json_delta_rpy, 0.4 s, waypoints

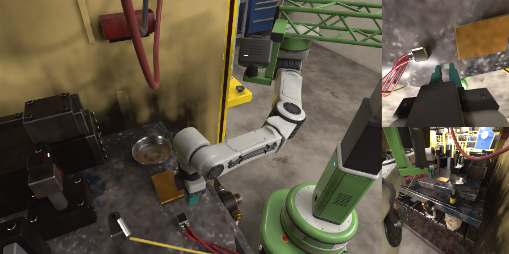R 514 624 194, 2 1 -100, 68 -73 0, 21. Camera 348 1029 859, 28 -70 -65, -93 -36 -1

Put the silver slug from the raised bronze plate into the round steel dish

{"arm": {"position": {"x": 91.6, "y": -75.9, "z": 31.9}, "rotation": {"roll": 12.4, "pitch": -13.2, "yaw": -20.6}, "grip": 0.00}}
